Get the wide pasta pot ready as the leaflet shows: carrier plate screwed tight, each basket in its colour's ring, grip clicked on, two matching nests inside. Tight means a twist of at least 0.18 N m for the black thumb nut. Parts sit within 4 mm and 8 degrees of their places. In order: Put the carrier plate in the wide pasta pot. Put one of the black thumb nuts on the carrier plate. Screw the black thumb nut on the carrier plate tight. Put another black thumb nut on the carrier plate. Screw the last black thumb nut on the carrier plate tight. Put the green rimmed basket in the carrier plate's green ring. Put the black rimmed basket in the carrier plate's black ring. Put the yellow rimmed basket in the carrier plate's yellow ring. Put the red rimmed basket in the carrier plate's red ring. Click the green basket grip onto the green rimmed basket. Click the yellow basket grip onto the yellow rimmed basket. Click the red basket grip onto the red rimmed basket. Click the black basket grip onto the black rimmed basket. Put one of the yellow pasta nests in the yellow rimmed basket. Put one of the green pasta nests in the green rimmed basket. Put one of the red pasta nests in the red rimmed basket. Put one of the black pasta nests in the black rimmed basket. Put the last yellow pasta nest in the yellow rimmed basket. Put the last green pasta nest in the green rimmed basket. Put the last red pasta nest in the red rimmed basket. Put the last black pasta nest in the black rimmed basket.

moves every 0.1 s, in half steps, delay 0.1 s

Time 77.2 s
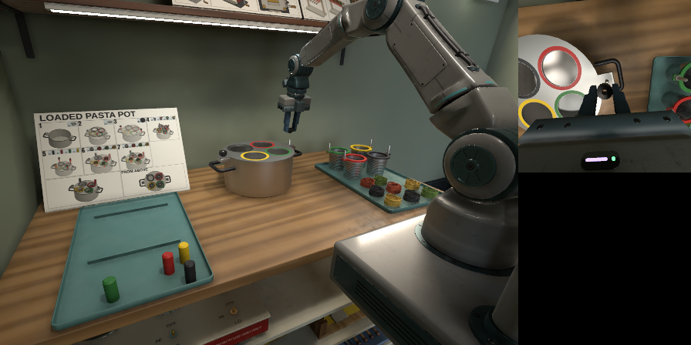C521 R531563503492598516590500543025e572473420

hold
hold
hold
R499504498
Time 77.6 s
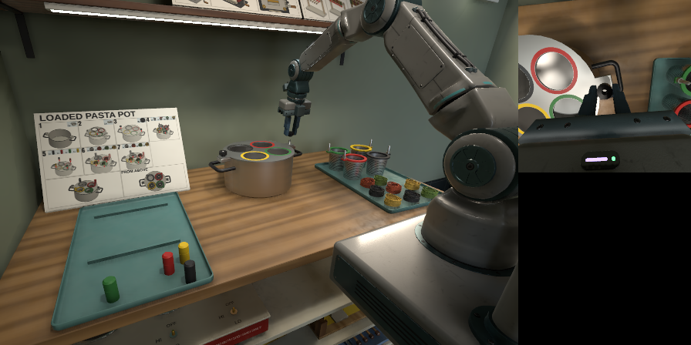C521 R531565503492598516590500543025e572473420

R500508500
R500510500
R503510501
R502510499
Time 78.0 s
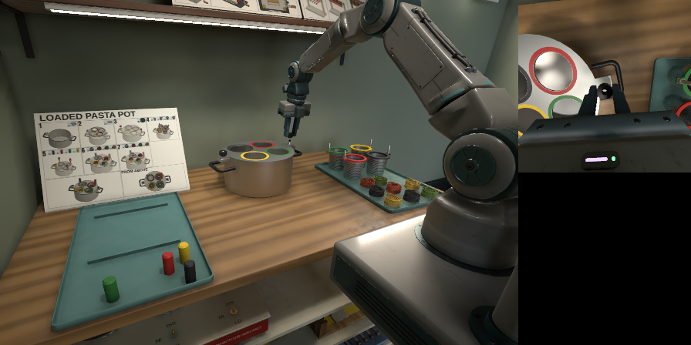C521 R531566503492598516590500543025e572474421

R500510500
R500510500
R500510500
R500508500
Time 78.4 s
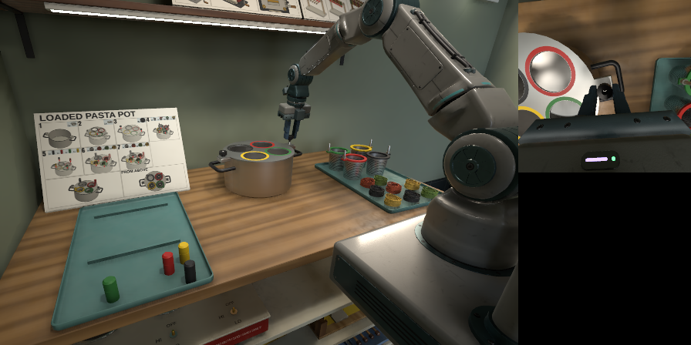C521 R531569503492598516590500543025e571474421

R500504500
R500502500
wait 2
R500502500
hold
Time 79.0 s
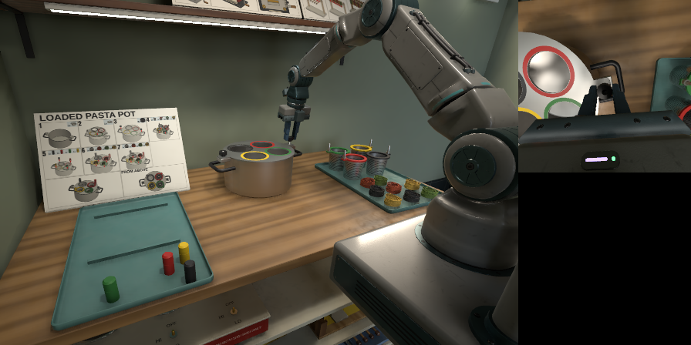C521 R531569503492598516590500543025e571475422

R500504500
R500506500
R500506500
R500504500500500500515
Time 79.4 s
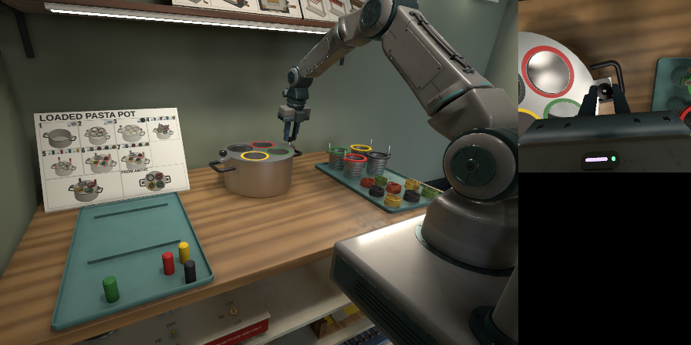C521 R531570503492598516590500543025e571475422

R500502500500500500513
hold
hold
R502500499498500501500
R501502497489500496500
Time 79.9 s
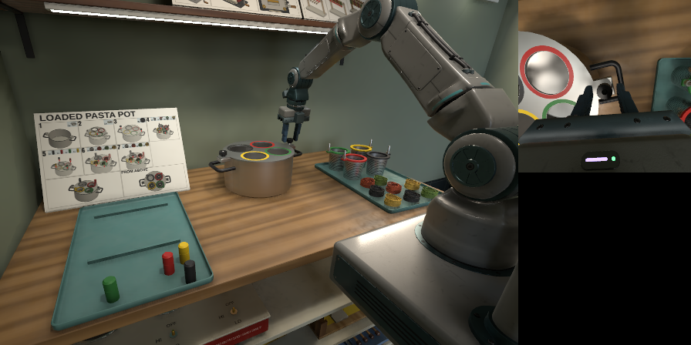C521 R531571503492598516590500543040e571475422

R501504497480500490500
R500506500477500489500
R500504500482492491500
R502500499490454494500
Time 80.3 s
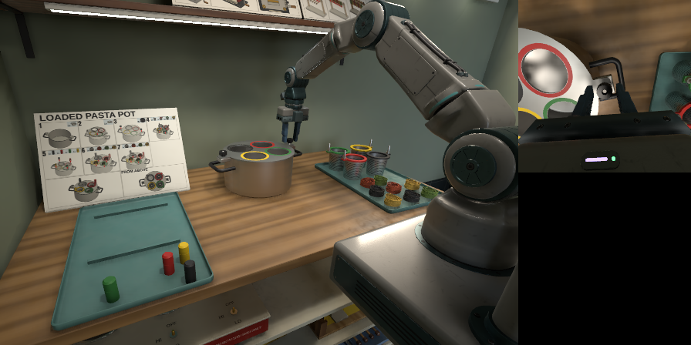C521 R531572503498600503590501544038e569483427

R501500497496412497500
R502500499500390500500
R502500499500386500500
R501500502500386500500
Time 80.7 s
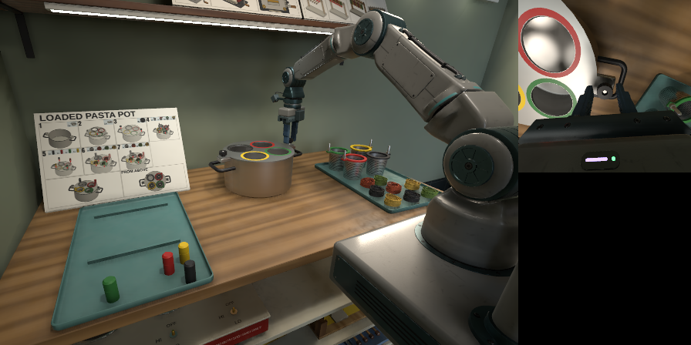C521 R531572502499600500548500588038e573485430

R498500501500384500500
R500500500500384500500
R499500498500384500500
R499500498500384500500
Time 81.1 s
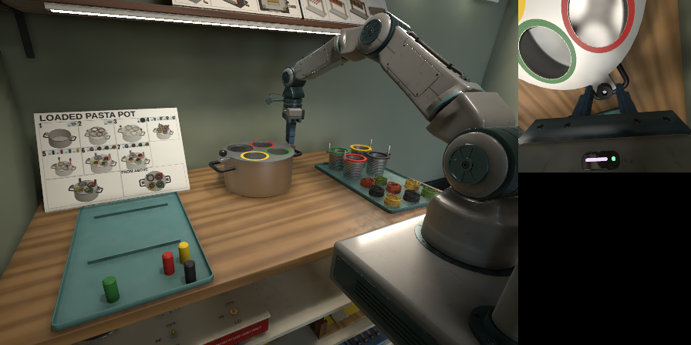C521 R531572502500600499468501595038e577486432

R500500500500386500500e527512514
R500500500500386500500
R501500502500384500500
R501500502500384500500
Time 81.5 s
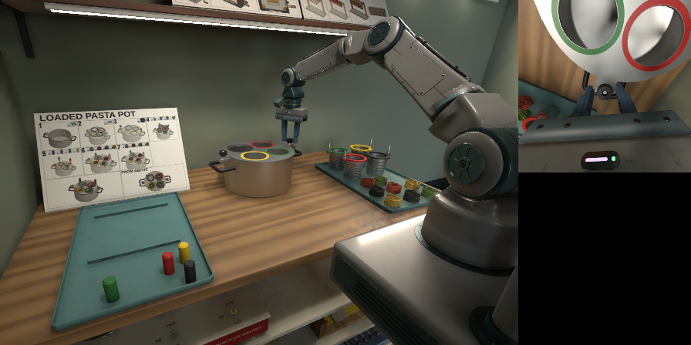C521 R531572502501600499408501540038e582489435

R500500500500392500500
R500500500500432500500
R500500500500472500500
hold
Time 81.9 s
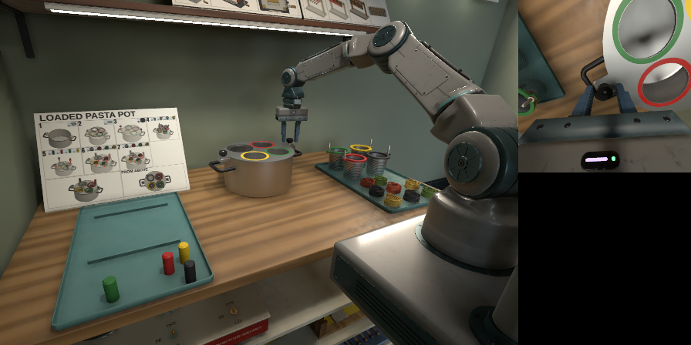C521 R531572502501600500402501480038e584490436

hold
R500500500501502502494
hold
R500500500500500500494
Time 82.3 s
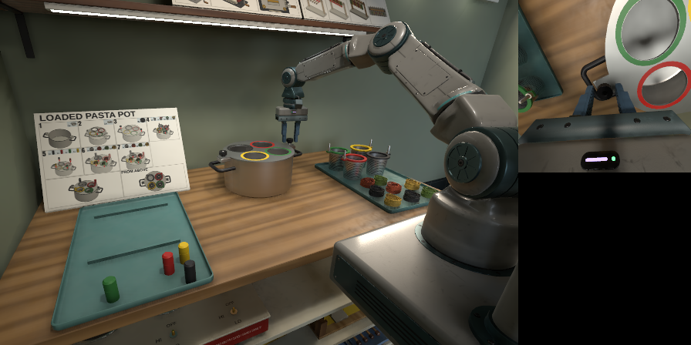C521 R531572502500600500402500479032e585490436

hold
R500500500500500500494
hold
R500498500500508500500
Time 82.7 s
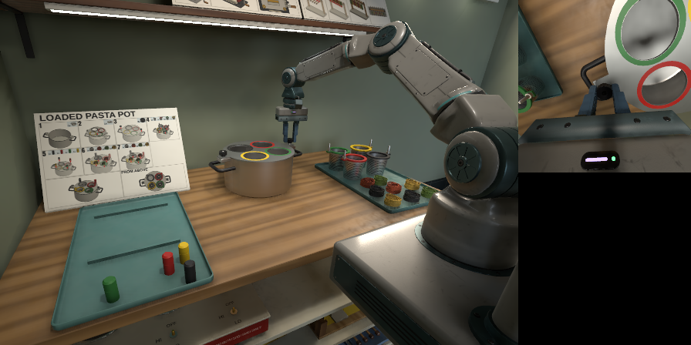C521 R531572502500600500402500479024e584490436

R500498500500544500500
R500498500500584500494
R502498499500606500500
R502498499500610500500
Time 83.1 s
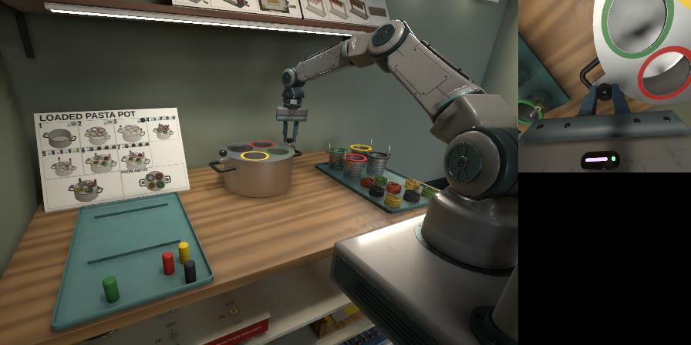C521 R531572502500600500402500519024e582489435

R502498499500610500500
R502498499500610500500
R502500499500610500500
R502500499500610500500
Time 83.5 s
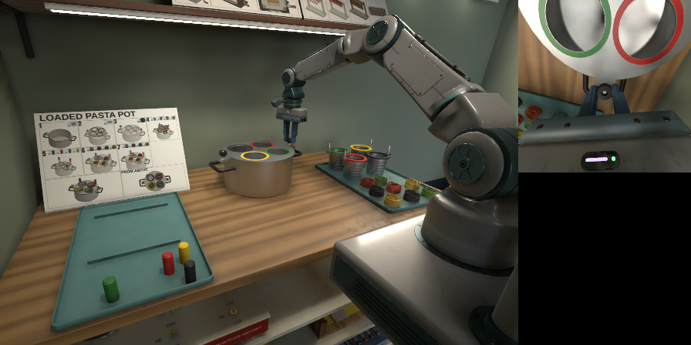C521 R531572502500600500444500583023e578486432

R502500499500610500500
R502500499500610500500
R502500499499608498500
R502498499499608498500
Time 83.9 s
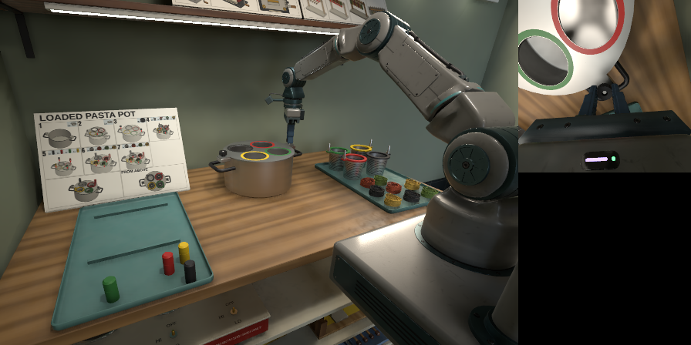C521 R531572503499600500520500598023e573485430

R502498499500610500500
R502498499500610500500
R502500499500610500500
R502500499500610500500e483500493
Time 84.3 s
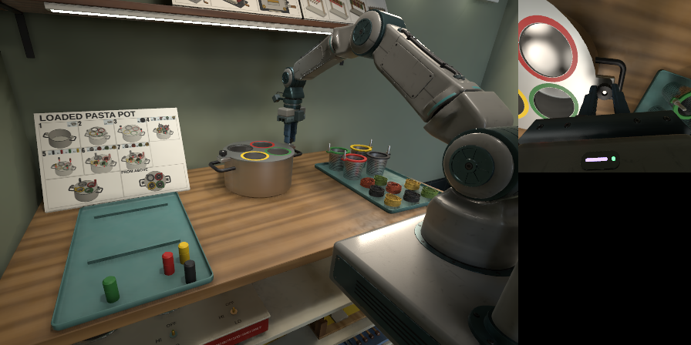C521 R531572503499600500583500555023e568484428

R502500499500610500500
R502500499500610500500
R502500499500610500500
R502500499500610500500
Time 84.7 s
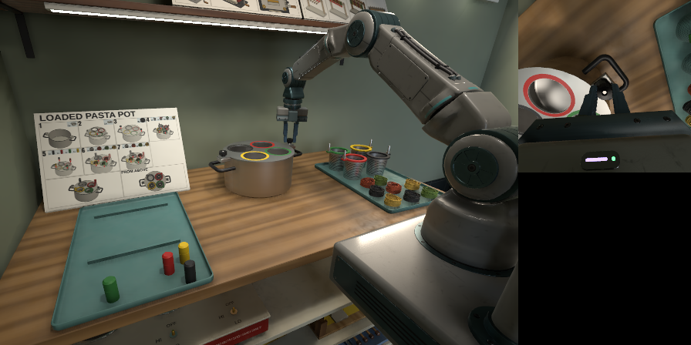C521 R531572503500600501598501480023e564484426

R502500499500610500500
R502500499500610500500
R500500500500608500500
R500500500500608500500
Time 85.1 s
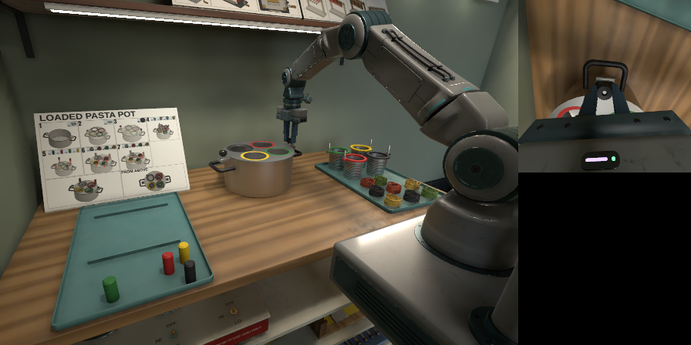C521 R531572503500600501554500416023e559485423

R500500500500610500500
R500500500500610500500
R500500500500610500500
R500500500500602500500
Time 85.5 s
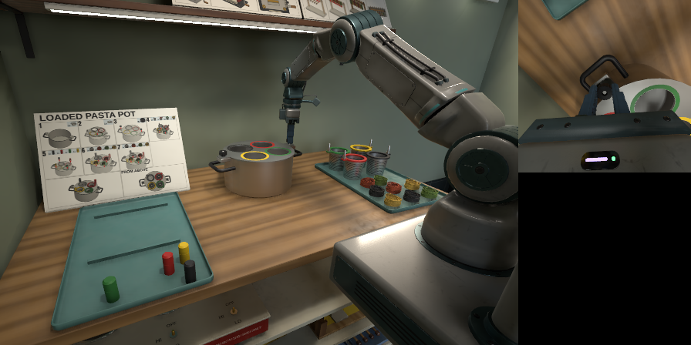C521 R531572502501600500479500402023e554486422

R500498500500566500500
R500498500500526500500
hold
hold
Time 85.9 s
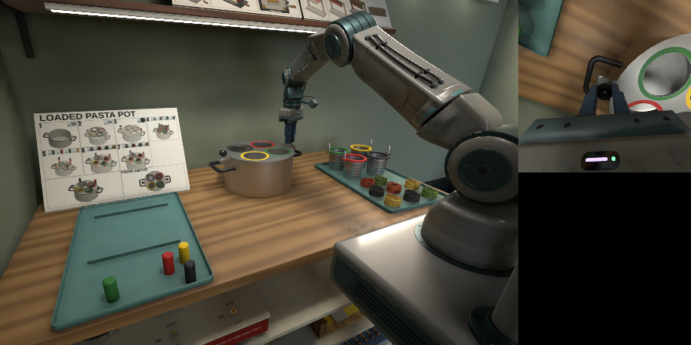C521 R531572502501600500443500418023e552487421

R500498500500528500500
R500500500500558500500
R500500500500572500500
R500498500500568500500
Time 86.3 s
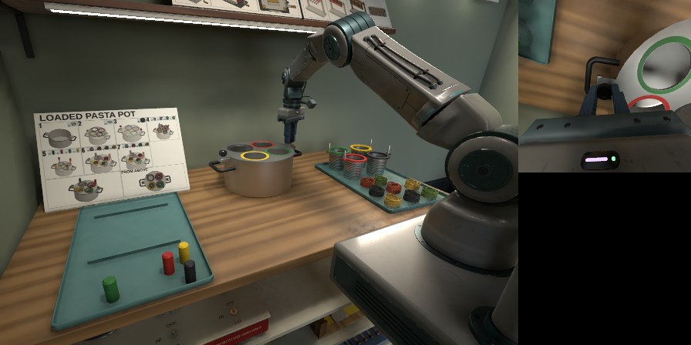C521 R531572502501600500424500435023e550488420

R500498500500544500500
hold
hold
R500498500500500500500
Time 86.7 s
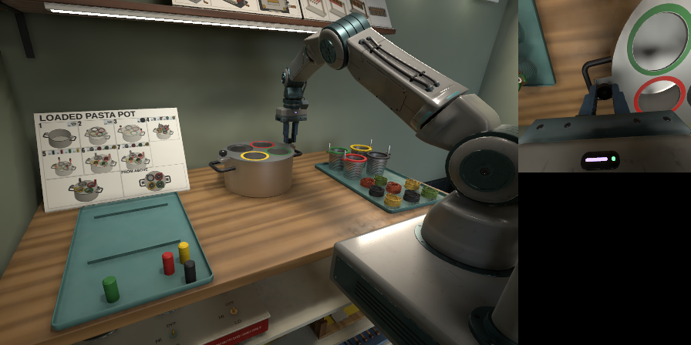C521 R531572502501600500410500457023e549488420

R500498500500500500514
hold
hold
hold
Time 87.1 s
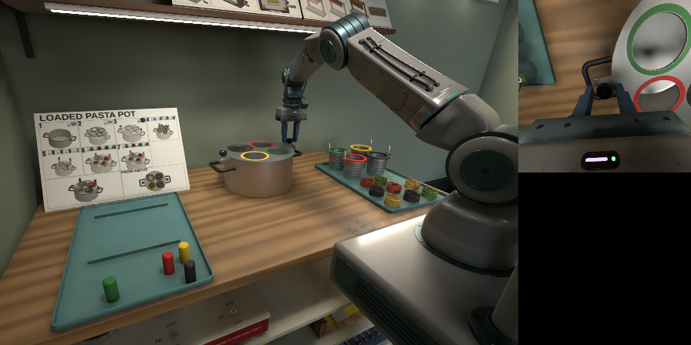C521 R531572502501600500410500457037e549488420

R502502499500494500500
R502502499500456500500
R502500499500412500500
R503498501500390500500
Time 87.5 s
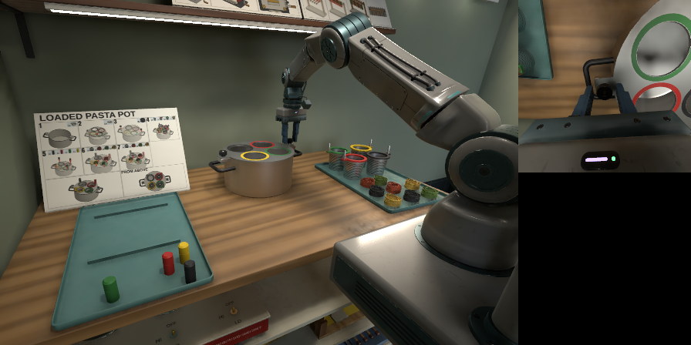C521 R531572502501600500427500432037e551487420

R500500500500386500500
R500500500500386500500
R500500500500386500500
R502500499500386500500
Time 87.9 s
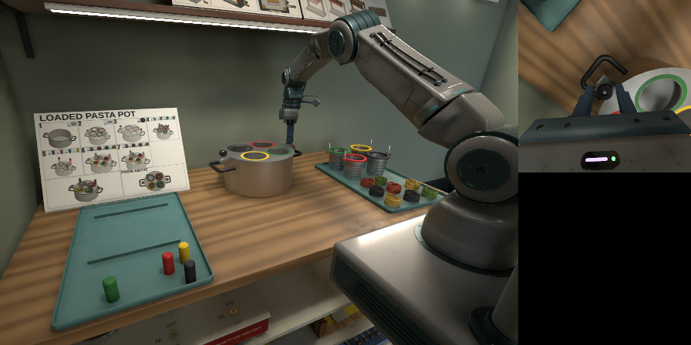C521 R531572502501600501500501400037e556486422

R500500500500386500500
R500500500498386501500
R500498500498386501500
R501500502500386500500
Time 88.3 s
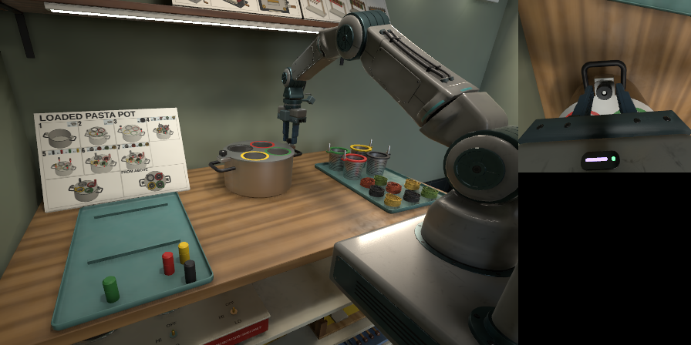C521 R531572502500600500573500432037e561485424

R500500500500386500500
R499500498500386500500
R499500498500386500500
R500500500500386500500
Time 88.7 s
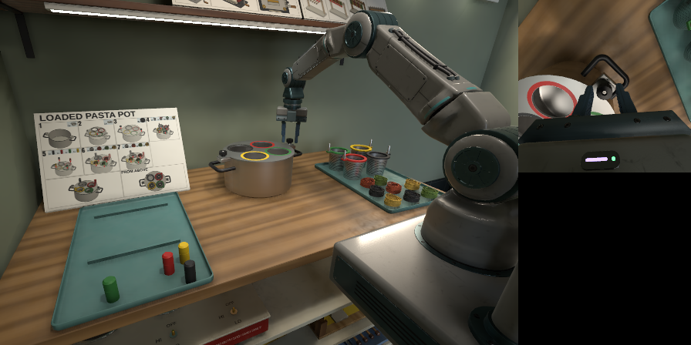C521 R531572503500600501600500507037e566484426

R500500500500386500500
R500500500500386500500
R502498499500386500500
R500498500500386500500
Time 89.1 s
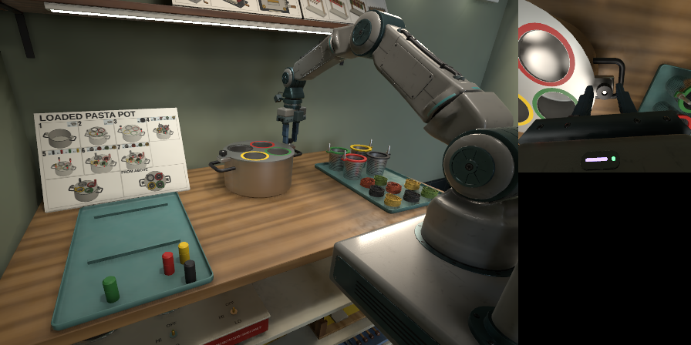C521 R531572502499600500563500578037e571485429

R500500500500386500500
R500500500500386500500
R500500500500386500500
R500500500500386500500
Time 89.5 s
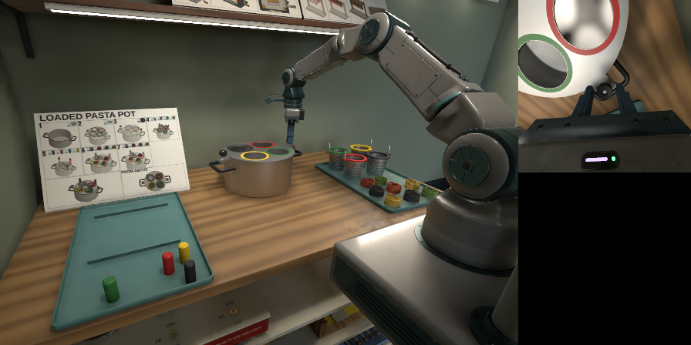C521 R531572502499600500486500599037e575486431

R500502500500386500500
R500500500500386500500
R500500500500386500500e527512514
R500500500500386500500
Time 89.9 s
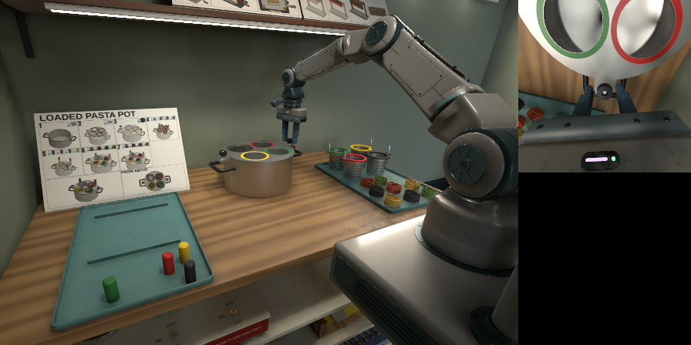C521 R531572502500600499418500557037e580488434

R500500500500394500500
R500498500500432500500
R499500498500472500500
hold
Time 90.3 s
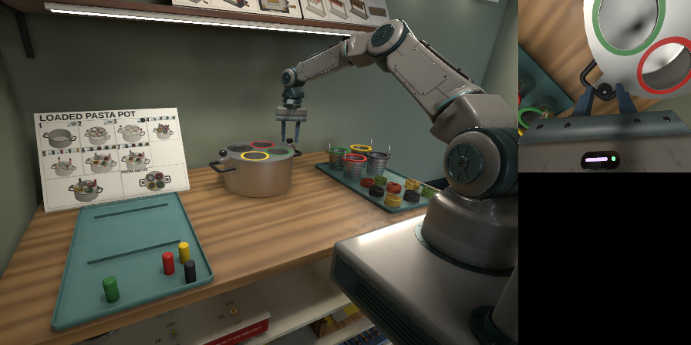C521 R531572502501600500400501509037e583490435

R500500500
R500500500500502500494
hold
R500500500500500500494
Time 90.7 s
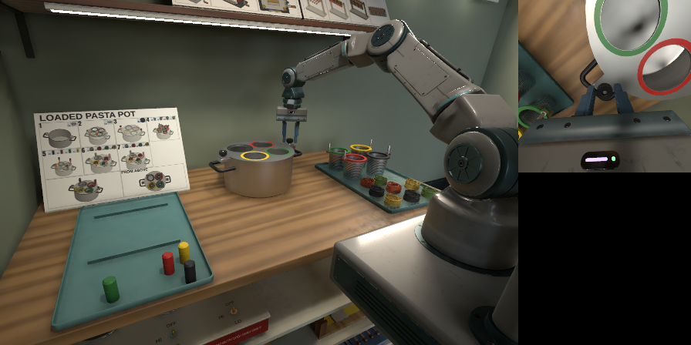C521 R531572502501600500400501510031e583490435

hold
R500500500500500500494
hold
R502500499500508500494
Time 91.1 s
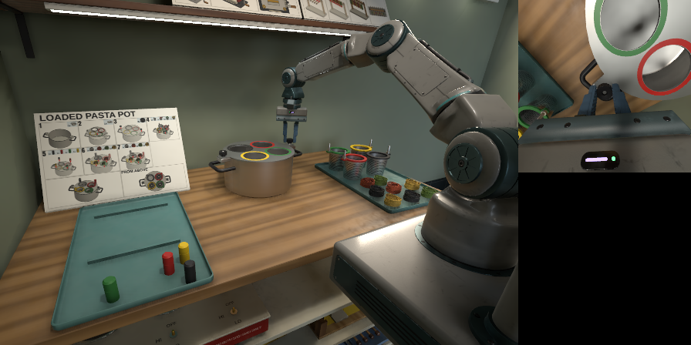C521 R531572502501600500400501509025e583490435

R502500499500546500500
R502500499500586500500
R502500499500608500500
R502500499500612500500
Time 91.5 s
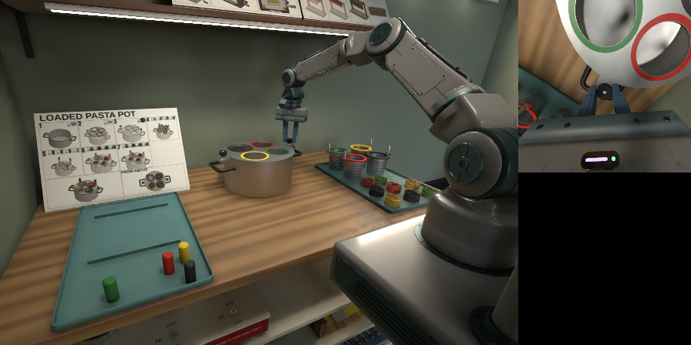C521 R531572502500600499417500556025e580488434

R502500499500612500500
R502500499500612500500
R502500499500612500500
R502500499500612500500
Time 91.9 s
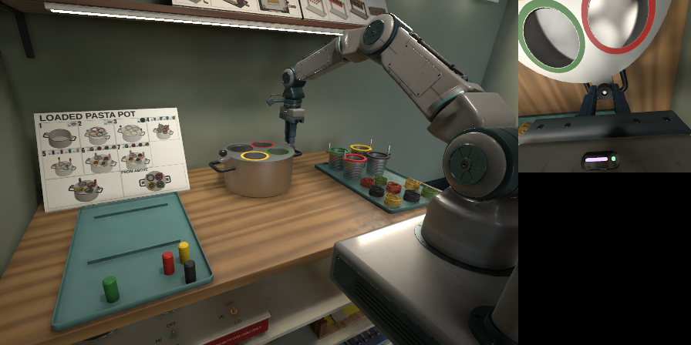C521 R531572503499600500483500599025e576486431

R502500499500612500500
R502500499499612498500
R502500499499612498500
R502500499500614500500
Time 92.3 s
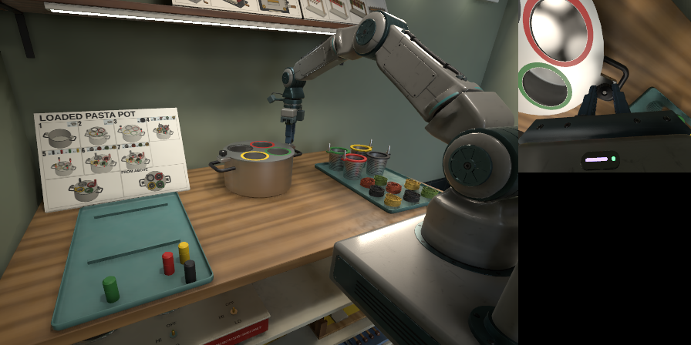C521 R531572503499600500560500580025e571485429

R502500499500614500500
R502500499500612500500
R502500499500612500500
R502500499500612500500
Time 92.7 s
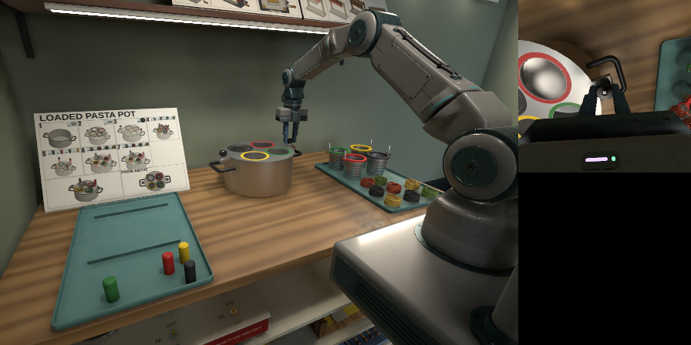C521 R531572503499600501599500512025e566484427

R502500499500612500500
R502500499500612500500
R502500499500612500500
R502500499500612500500e484504494
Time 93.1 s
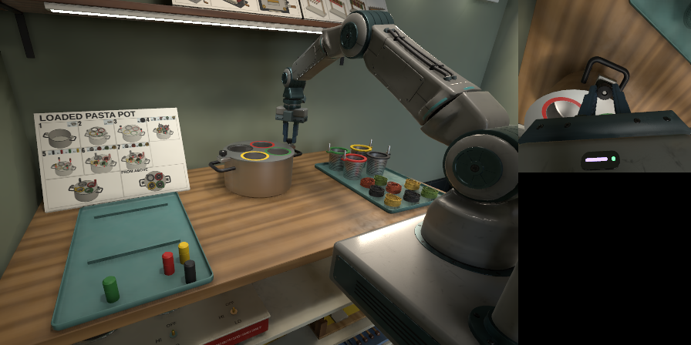C521 R531572503500600501577500437025e561484424

R502500499500612500500
R502500499500612500500
R502500499500612500500
R502500499500612500500
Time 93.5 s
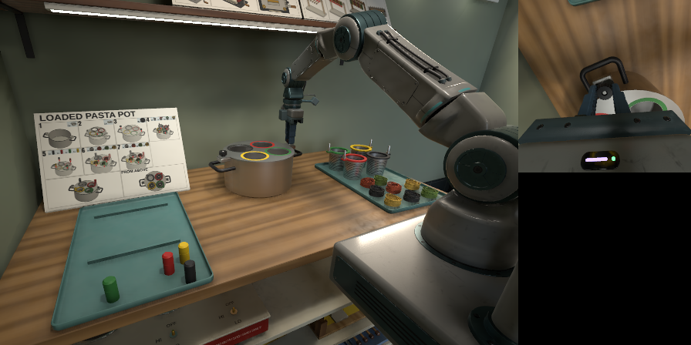C521 R531572502500600500508500400025e557485423

R502500499500612500500
R502500499500606500500
R502500499500568500500
hold
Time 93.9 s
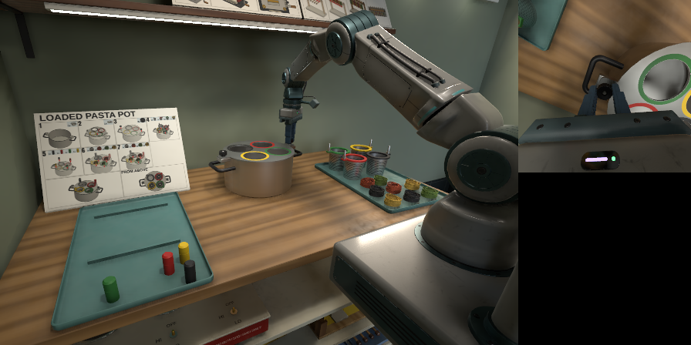C521 R531572502500600500443500418025e553487421

R502500499500504500500
hold
hold
R502500499499498498514
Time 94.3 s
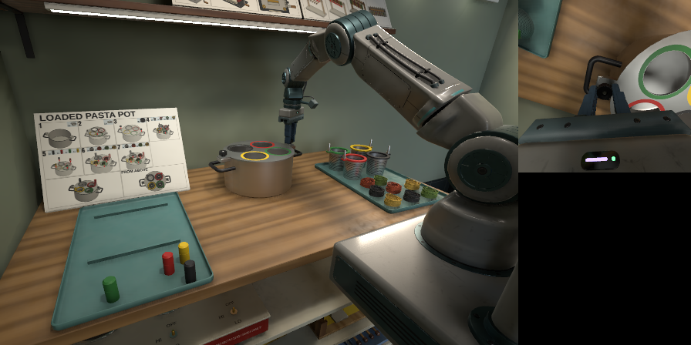C521 R531572502500600500441500419025e553487421

R502500499499498498513
R500500500500500500500
hold
R498498501500492500500
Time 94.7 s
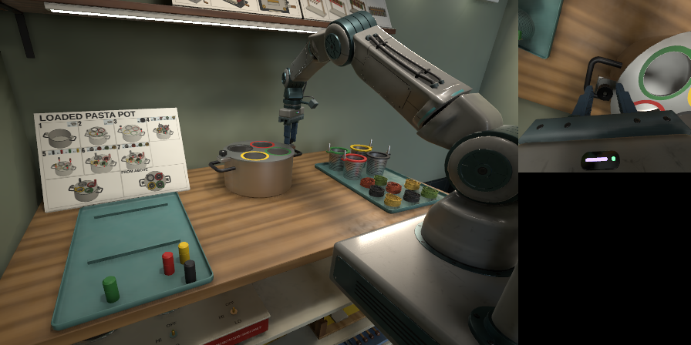C521 R532572502501600500441500419038e552487421

R498500501500454500500
R500500500500412500500
R500500500500390500500
R500498500500388500500
